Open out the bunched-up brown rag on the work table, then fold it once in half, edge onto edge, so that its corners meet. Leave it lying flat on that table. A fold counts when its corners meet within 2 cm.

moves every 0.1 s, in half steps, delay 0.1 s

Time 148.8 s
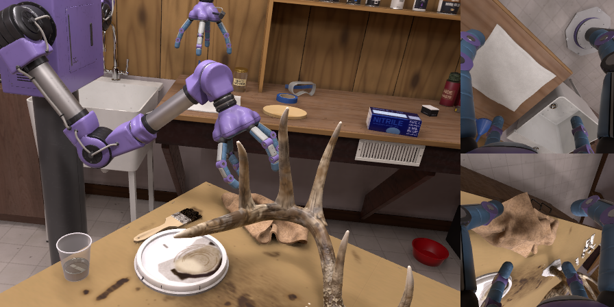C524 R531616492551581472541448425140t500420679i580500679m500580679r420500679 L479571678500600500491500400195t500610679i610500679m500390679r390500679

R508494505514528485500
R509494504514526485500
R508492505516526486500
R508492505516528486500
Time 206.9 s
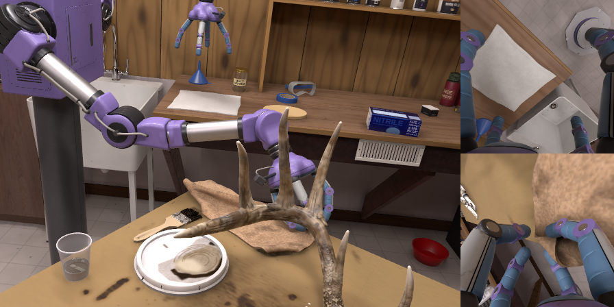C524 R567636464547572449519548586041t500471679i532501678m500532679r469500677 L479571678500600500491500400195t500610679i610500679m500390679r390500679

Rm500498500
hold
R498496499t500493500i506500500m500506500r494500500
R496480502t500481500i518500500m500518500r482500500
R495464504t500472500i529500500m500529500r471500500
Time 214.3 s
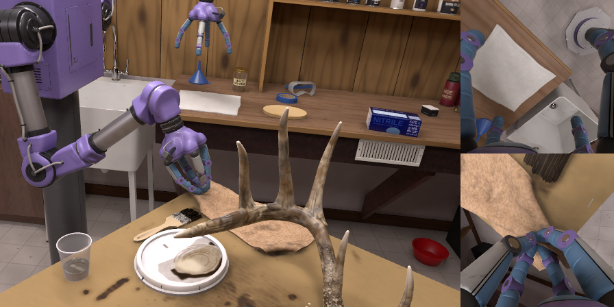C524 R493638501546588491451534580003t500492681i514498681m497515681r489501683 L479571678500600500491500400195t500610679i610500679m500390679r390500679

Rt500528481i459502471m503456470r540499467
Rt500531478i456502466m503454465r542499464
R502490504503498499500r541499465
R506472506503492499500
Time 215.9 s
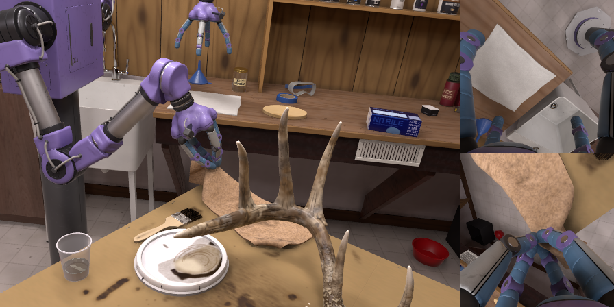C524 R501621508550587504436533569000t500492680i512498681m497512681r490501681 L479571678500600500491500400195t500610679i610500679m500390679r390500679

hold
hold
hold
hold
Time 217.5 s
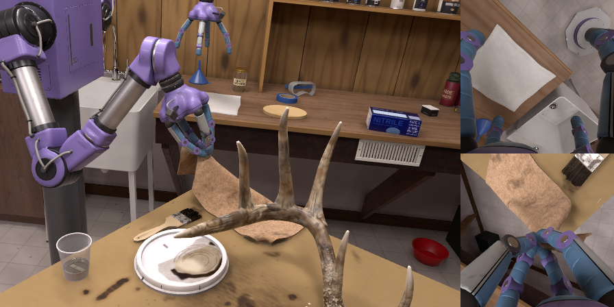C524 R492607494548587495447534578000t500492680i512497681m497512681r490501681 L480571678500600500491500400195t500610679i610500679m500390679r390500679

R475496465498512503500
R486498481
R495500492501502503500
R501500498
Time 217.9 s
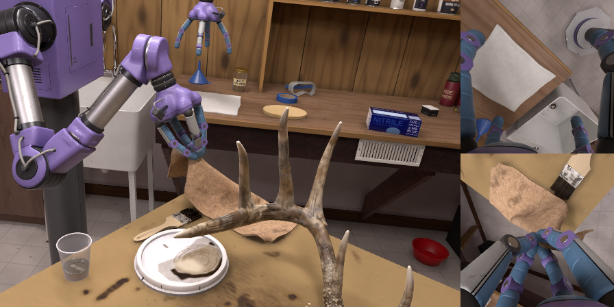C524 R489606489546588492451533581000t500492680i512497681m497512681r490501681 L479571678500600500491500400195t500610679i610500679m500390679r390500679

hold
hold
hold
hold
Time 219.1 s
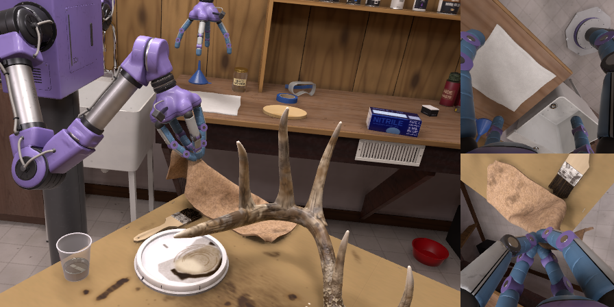C524 R488609492547588495449532580000t500492680i512497681m497512681r490501681 L479571678500600500491500400195t500610679i610500679m500390679r390500679

R484546540509490494500
R487548542509488497500
R491548540509488497500
R494548542508490498500
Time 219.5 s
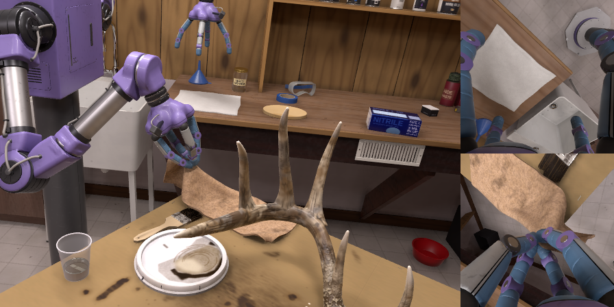C524 R485619501550587504444529577000t500492680i512497681m497512681r490501681 L479571678500600500491500400195t500610679i610500679m500390679r390500679

R496546540508490498500
R498546537508490498500
R498546529507492497500
R496544524506494499500
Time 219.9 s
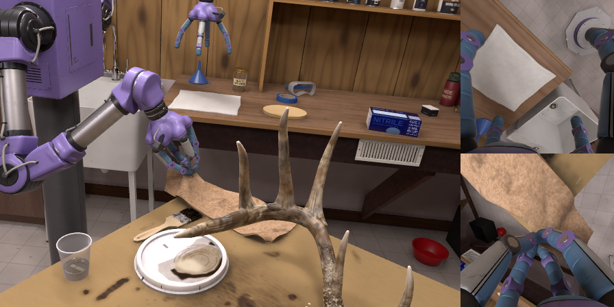C524 R485629509550586512439526575000t500492680i512498681m497512681r490501681 L479571678500600500491500400195t500610679i610500679m500390679r390500679

R494542520506494499500
R496540517506494499500
R496536514
R497522508503498499500
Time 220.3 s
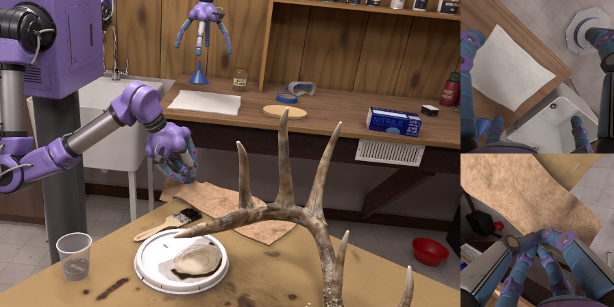C524 R484638513550585516436524573000t500492680i512498681m497512681r490501681 L479571678500600500491500400195t500610679i610500679m500390679r390500679

hold
hold
hold
hold
hold
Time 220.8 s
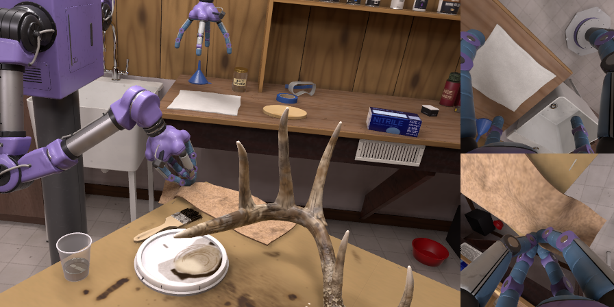C524 R484639513550585517436523573000t500492680i512498681m497512681r490501681 L479571678500600500491500400195t500610679i610500679m500390679r390500679

Ri458502468m503456466
R500498500t500519485i469502476m503468476r530499476
R500496500t500494496i503502496m503500494r500499492
Rt500468499i530502501m503527497r473499498
Rt500463501i532503500m503532499r468500500
R500498500t500469502i534503500m502536500r466500503
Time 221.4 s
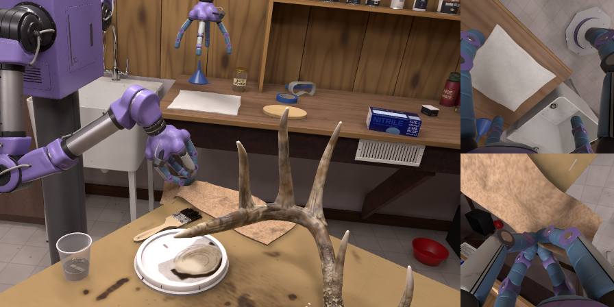C524 R484638513550585517436523573026t500476678i524499679m499522678r481500676 L479571678500600500491500400195t500610679i610500679m500390679r390500679

Ri516501499m500518501r481500502
R500498500t500497499i505500499m500506500r492500500
Ri499500500m500499500
Rm500498500
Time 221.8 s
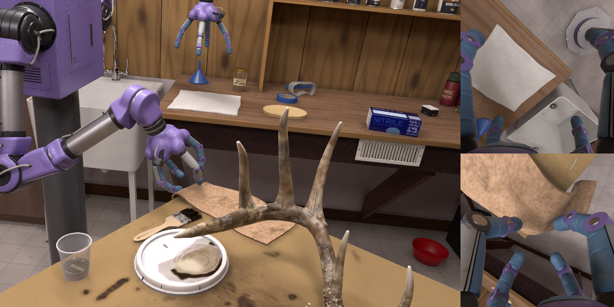C524 R484638513550585517436523573072t500455679i546500679m500547679r455500679 L479571678500600500491500400195t500610679i610500679m500390679r390500679

hold
hold
Rr501500500
hold
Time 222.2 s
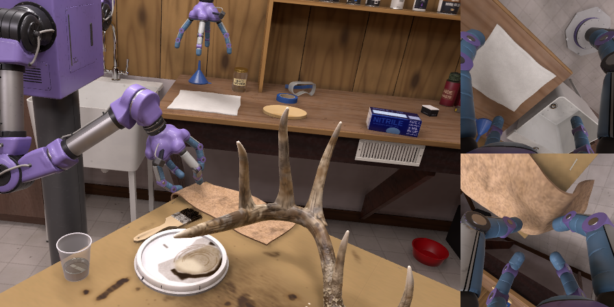C524 R484638513550585517436523573071t500455679i545500679m500545679r455500679 L479571678500600500491500400195t500610679i610500679m500390679r390500679

hold
R498480499
R497460498
R497448493502504501500
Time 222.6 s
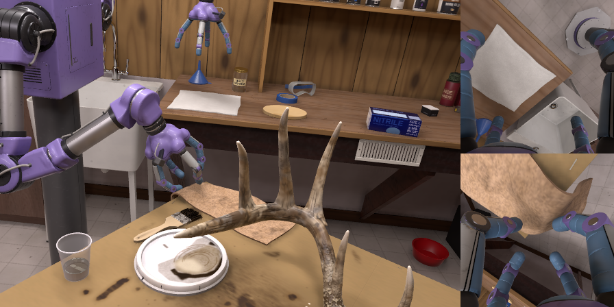C524 R483635513550585517436523573071t500455679i545500679m500545679r456500679 L479571678500600500491500400195t500610679i610500679m500390679r390500679

R502446489506508506500
R510460480511516509500
R518480471514524511500
R522490469516528513500
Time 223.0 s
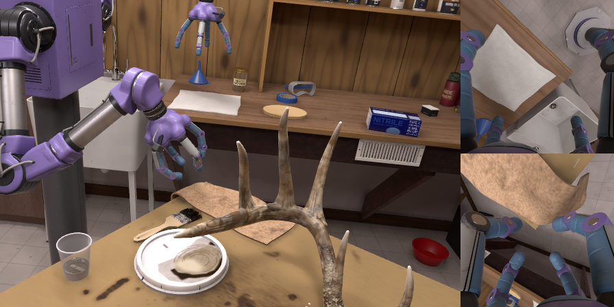C524 R484626510548586517442517580071t500455679i545500679m500545679r456500679 L480571678500600500491500400195t500610679i610500679m500390679r390500679

R522490469516530513500
R522490469516528513500
R522490469516528513500
R522490469516528513500
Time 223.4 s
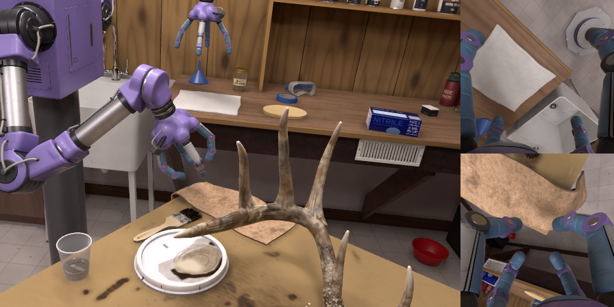C524 R489624503544588518460501591071t500455679i545500679m500545679r456500679 L479571678500600500491500400195t500610679i610500679m500390679r390500679

R522490469516528513500
R522490469516528513500
R523490467515528514500
R522490469513528513500
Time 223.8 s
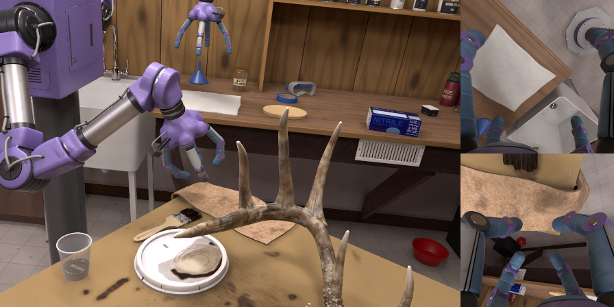C524 R494622496539590520480487597071t500455679i545500679m500545679r456500679 L479571678500600500491500400195t500610679i610500679m500390679r390500679

R522490469514528511500
R521490471514528511500
R521492471514526511500
R517494478511522509500
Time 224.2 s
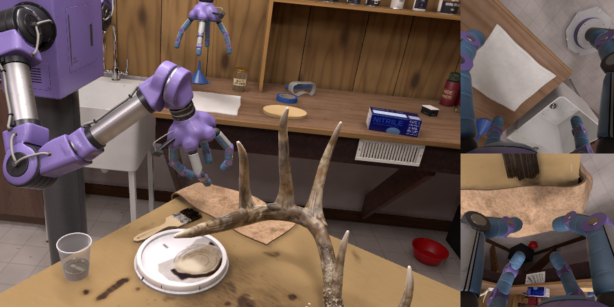C524 R498620490535591522502476597071t500455679i545500679m500545679r456500679 L479571678500600500491500400195t500610679i610500679m500390679r390500679

R511494483508516505500
R505498492
hold
R500500500500500500500
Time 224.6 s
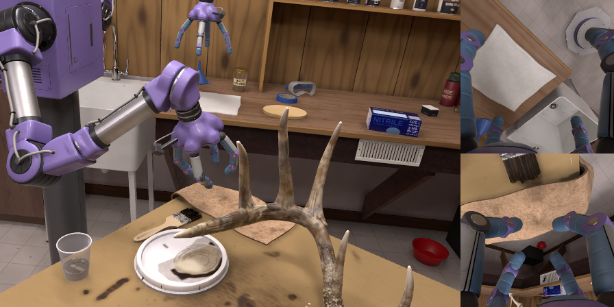C524 R500619487533591524512471595071t500455679i545500679m500545679r456500679 L479571678500600500491500400195t500610679i610500679m500390679r390500679

hold
hold
R503520502t500498500i502500500m500502500r498500500
R506542502
R508558503
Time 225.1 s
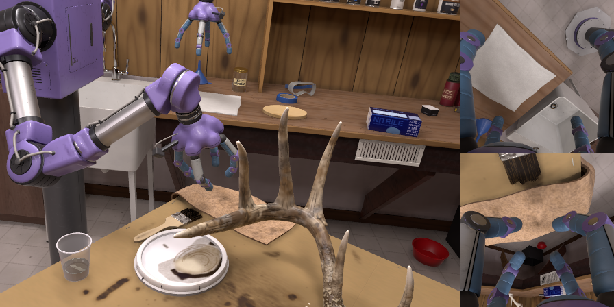C524 R501623487533591524512471595073t500454679i546500679m500546679r454500679 L479571678500600500491500400195t500610679i610500679m500390679r390500679

R509560501
R508552503
R505544503
R502536501
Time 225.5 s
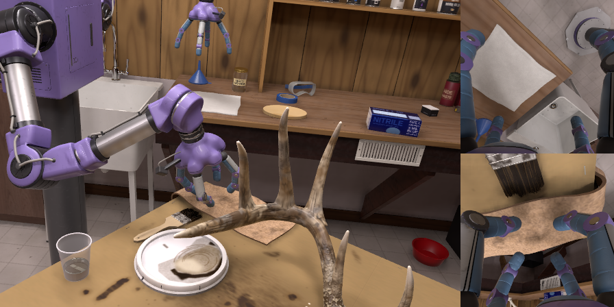C524 R502634488533591524512471595074t500453679i547500679m500547679r454500679 L479571678500600500491500400195t500610679i610500679m500390679r390500679

R502528501
R502516501
hold
Rt500499501i501499501
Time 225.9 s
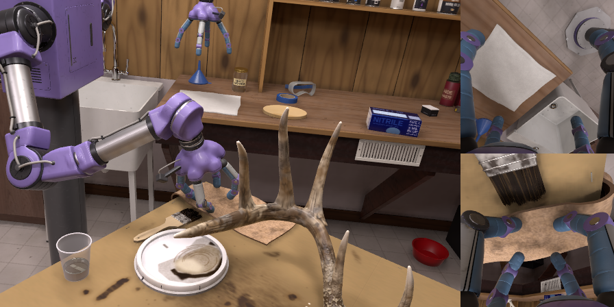C524 R503637488533591523512471595073t500454678i546501678m500547679r454500679 L479571678500600500491500400195t500610679i610500679m500390679r390500679

Ri501498501
hold
Rt500498501
R499508502t500503501i497498501m500495500r505500500
R497508501i497499501
R497510498t500503501i497499501
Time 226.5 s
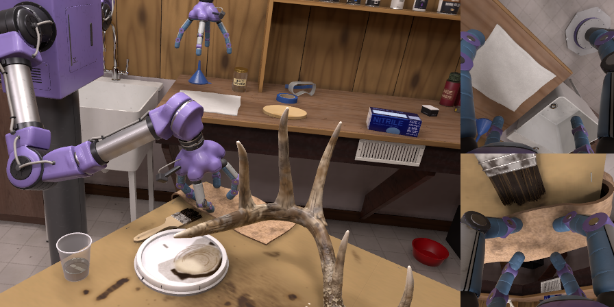C524 R502638488533591523512472595066t500458678i543501678m500544679r457500679 L479571678500600500491500400195t500610679i610500679m500390679r390500679

Rt500504500i496499500m500495500r505500500
R497508498t500503501i496498501m500495500r505500500
R497508498t500503501r505500500
R497508498t500503501i497498501m500495500r505500500
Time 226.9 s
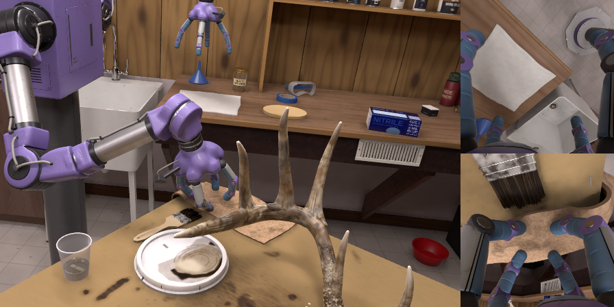C524 R502638487533591523512471595055t500464678i538502678m500539679r462500679 L479571678500600500491500400195t500610679i610500679m500390679r390500679

R497508498t500503501i496498501m500495500r505500500
R497510498t500503501i496498501r505500500
R497510498t500503501i496498501m500495500r505500500
R497508498t500503501i496498501m500495500r505500500
